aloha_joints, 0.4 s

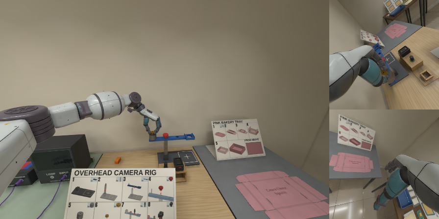R joints 35 95 14 101 91 -75 13, 619 -606 1246, 0 0 -100, 100 0 0, 119, tips 21 -13 152, 30 130 154, 6 130 155. L joints 125 59 -98 76 124 -66 -54, 812 402 1076, 2 -1 -100, -45 90 -2, 17, tips 22 -38 153, 30 -76 154, 6 -76 154. Torso joints 449. Base. Head 25 17. Camera 216 39 1450, 87 40 -30, 42 -91 0
[2.183, 1.037, -1.710, 1.322, 2.162, -1.145, -0.942, 0.15, 0.022, -0.038, 0.153, 0.030, -0.076, 0.154, 0.006, -0.076, 0.154, 0.617, 1.654, 0.236, 1.768, 1.594, -1.309, 0.223, 1.00, 0.021, -0.013, 0.152, 0.030, 0.130, 0.154, 0.006, 0.130, 0.155, 0.449, 0.000, 0.000, 0.000, 0.428, 0.302]

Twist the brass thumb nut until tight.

[2.183, 1.016, -1.720, 1.289, 2.197, -1.183, -1.008, 0.02, 0.021, -0.048, 0.150, 0.030, -0.072, 0.153, 0.006, -0.073, 0.153, 0.612, 1.653, 0.234, 1.767, 1.595, -1.305, 0.222, 1.00, 0.021, -0.013, 0.152, 0.030, 0.130, 0.154, 0.006, 0.130, 0.155, 0.450, 0.000, 0.000, 0.000, 0.428, 0.302]
